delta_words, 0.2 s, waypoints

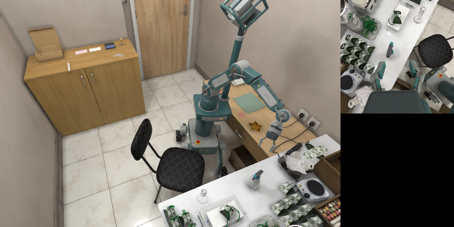R 525 923 625, -36 82 -46, -80 -1 61, 51. Base. Camera 1249, -1 72 70, 100 1 0

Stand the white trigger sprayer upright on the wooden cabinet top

R right 23 down 46 near 8 cw 3 open 10 B500500500
